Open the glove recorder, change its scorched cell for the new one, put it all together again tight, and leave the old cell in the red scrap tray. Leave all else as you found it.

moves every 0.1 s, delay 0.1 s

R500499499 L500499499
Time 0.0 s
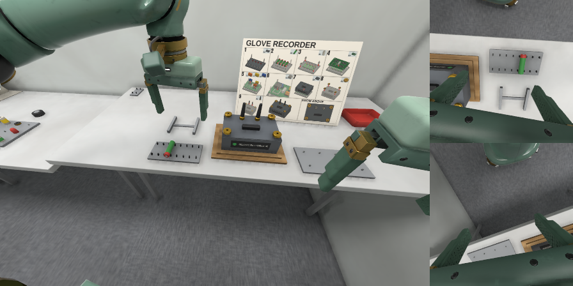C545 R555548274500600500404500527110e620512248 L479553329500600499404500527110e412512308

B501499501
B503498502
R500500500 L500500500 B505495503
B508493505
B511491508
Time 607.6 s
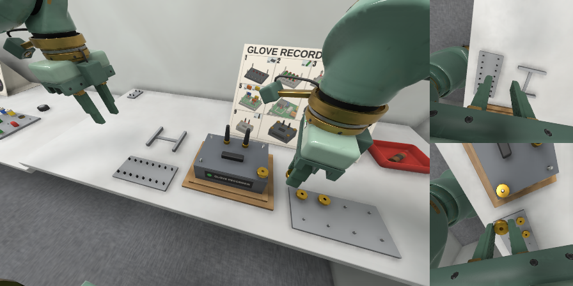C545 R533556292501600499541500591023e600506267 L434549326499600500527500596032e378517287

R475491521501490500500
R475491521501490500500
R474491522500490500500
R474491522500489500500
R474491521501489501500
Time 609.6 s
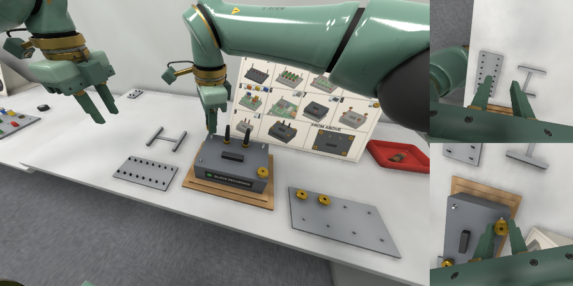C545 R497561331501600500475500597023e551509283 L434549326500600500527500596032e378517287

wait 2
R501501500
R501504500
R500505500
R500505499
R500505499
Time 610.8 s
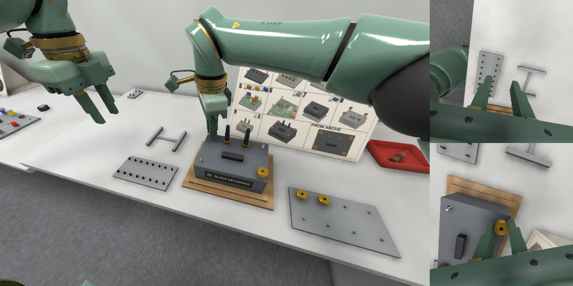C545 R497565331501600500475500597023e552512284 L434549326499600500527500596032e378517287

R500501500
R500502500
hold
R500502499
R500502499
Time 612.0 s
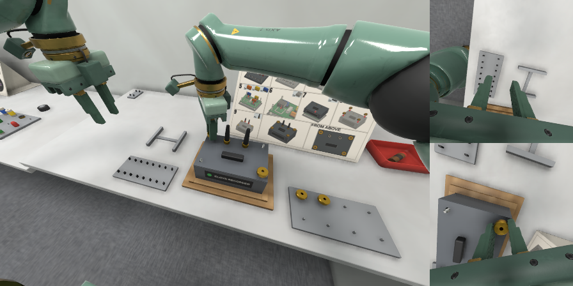C545 R497567331501600500476500597023e552513285 L434549326499600500527500596032e378517287

hold
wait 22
R500500500500503500500
R500500500500509500500
R500500500501514500500
R500500500501516500500
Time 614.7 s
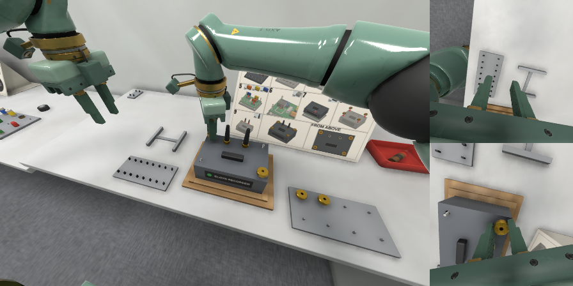C545 R497567331501600500487500599023e552513285 L434549326499600500527500596032e378517287

R500500500500515500500
R500500500500515500500
R500500500501515500500
R500500500500515500500
R500500500500515500500
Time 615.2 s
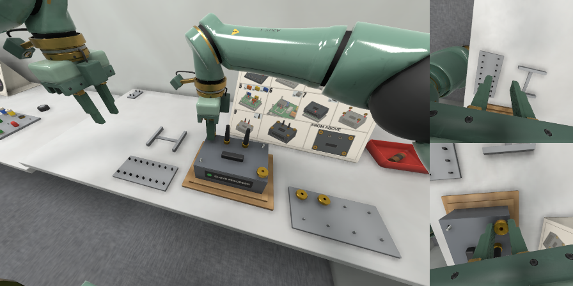C545 R497567331501600500514500599023e552513285 L434549326499600500527500596032e378517287

R500500500501515500500
R500500500500515500500
R500500500500515500500
R500500500501515500500
R500500500501515500500
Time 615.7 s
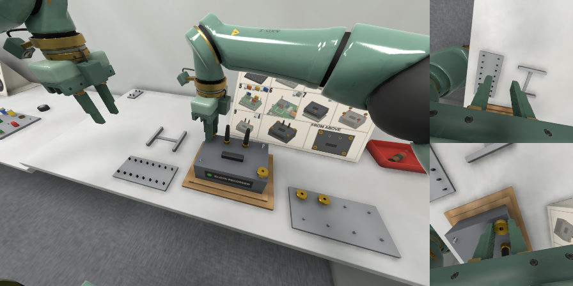C545 R497567331501600500542500591023e552513285 L434549326499600500527500596032e378517287

R500500500500515500500
R500500500500515500500
R500500500501515500500
R500500500501515500500
R500500500500511500500
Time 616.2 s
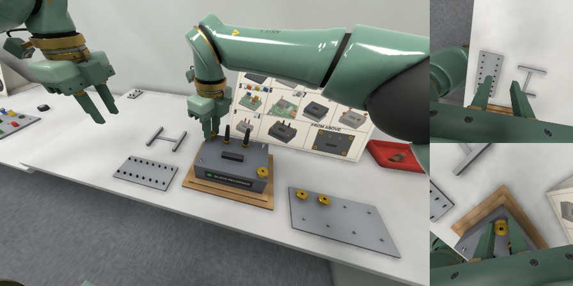C545 R497567331500600500566500575023e552514285 L434549326499600500527500596032e378517287

R500500500500505500500
hold
hold
R500500500501509500500
R500500500501525500500
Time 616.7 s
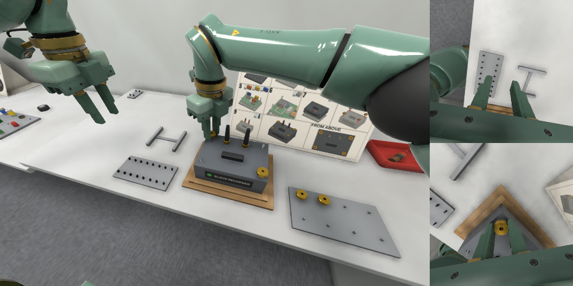C545 R497567331500600499573500568023e552514285 L434549326499600500527500596032e378517287

R500500500500535500500
R500500500500538500500
R500500500500539500500
R500500500500539500500
R500500500501538500500
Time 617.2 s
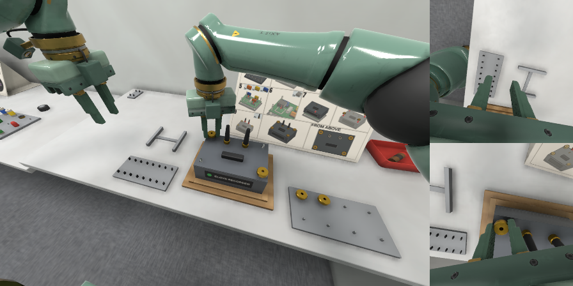C545 R497567331500600499600500507023e553515285 L434549326499600500527500596032e378517287

R500500500500539500500
R500500500500539500500
R500500501501538500500
R500500501500539500500
R500500500500539500500
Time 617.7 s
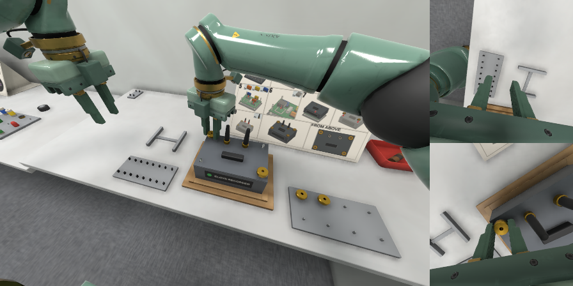C545 R496567331500600500578500438023e553516286 L434549326499600500527500596032e378517287

R500500500501539500500
R500500500501539500500
R500500500500538500500
R500500500500538500500
R500500500501539500500
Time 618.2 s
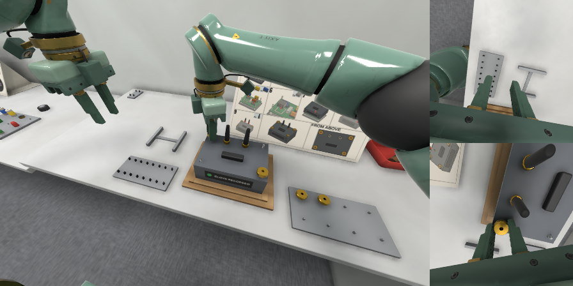C545 R496567331500600500515500401023e553517286 L434549326499600500527500596032e378517287

R500500500501539500500
R500500500500539500500
R500500500500539500500
R500500500501538500500
R500500500501529500500
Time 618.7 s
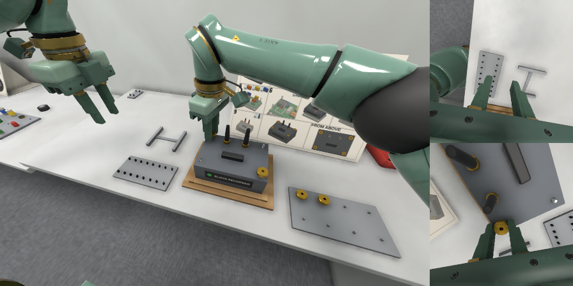C545 R496567331500600501438501422023e553519287 L434549326499600500527500596032e378517287

R500500500500514500500
hold
hold
R500500500500500500515
R500500500500500500513
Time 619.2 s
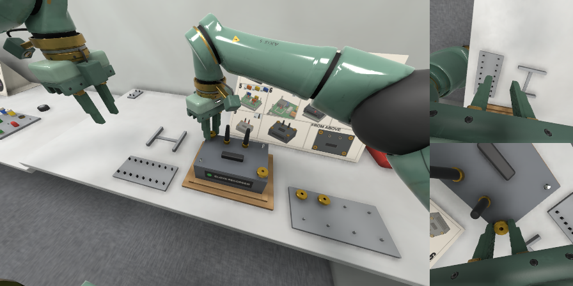C545 R496567331500600500428500430026e553520287 L434549326499600500527500596032e378517287

hold
hold
hold
R500499499
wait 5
R500499499500493500500
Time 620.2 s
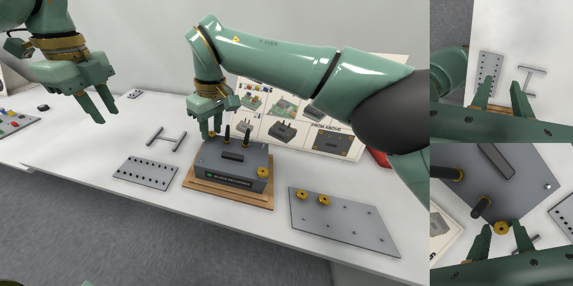C545 R496568331500600500428500430036e553520287 L434549326499600500527500596032e378517287

R500499499500481500500
R500499499500473500500
R500499499500470500500
R500500500500469500500
R501500499500470500500
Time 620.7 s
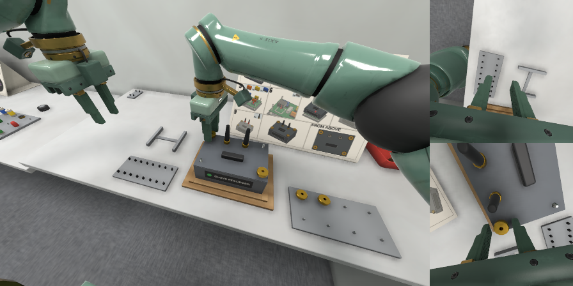C545 R496567331500600500464500407036e553519286 L434549326499600500527500596032e378517287

R500499499500470500500
R500499500500470500500
R500499500501470500500
R500499499500470500500
R500499499500470500500
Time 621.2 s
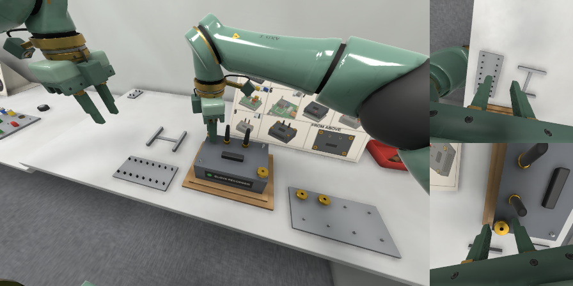C545 R496567331500600501521501402036e553517286 L434549326499600500527500596032e378517287

R499500499500470500500
R500500500500470500500
R501499500500471500500
R500499499500471500500
R500499499501470500500
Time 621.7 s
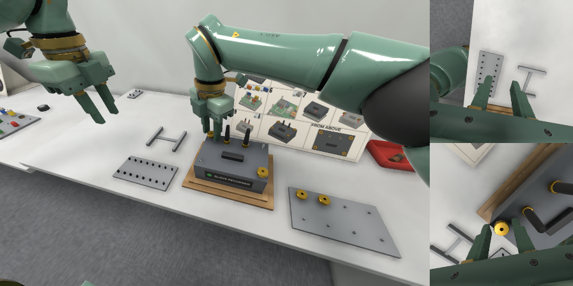C545 R496567331500600500571500430036e553515286 L434549326499600500527500596032e378517287

R500499500501470500500
R500500499500470500500
R500500499500470500500
R500499500500470500500
R500499500500470500500
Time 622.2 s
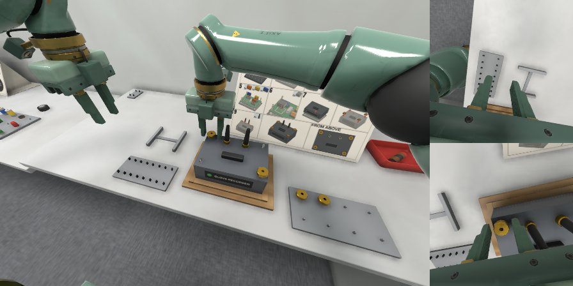C545 R497567331500600500599500486036e553514285 L434549326499600500527500596032e378517287

R500499499500470500500
R501499499500470500500
R501499499500470500500
R500500499500470500500
R499500499500470500500
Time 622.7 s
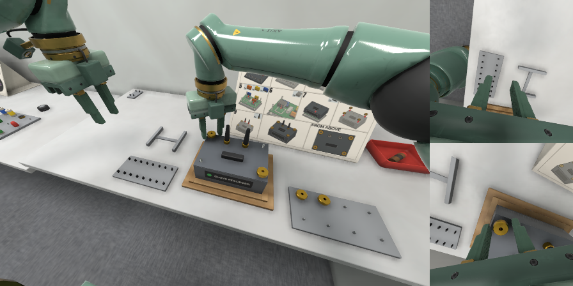C545 R497567331500600500593500538036e553513285 L434549326499600500527500596032e378517287

R499499499500470500500
R500499499500477500500
R500499500500490500500
hold
R500500499500500500500
